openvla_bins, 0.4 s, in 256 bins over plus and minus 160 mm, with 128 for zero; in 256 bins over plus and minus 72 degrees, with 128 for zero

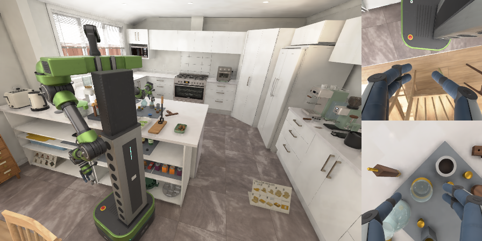R -394 -280 2029, 16 81 57, 64 36 -68, 82, tips 0 -50 146, 12 49 146, -12 49 147. L -668 448 1107, -4 90 43, 86 25 -44, 40, tips 0 29 145, 12 -28 146, -12 -28 146. Base. Camera 1675, 4 -90 -44

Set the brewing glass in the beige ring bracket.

126 146 137 129 127 127 167 128 128 128 128 128 128 128 128 128 128 128 128 128 128 128 81 128 128 128 128 128 128 128 128 128 128 128 128
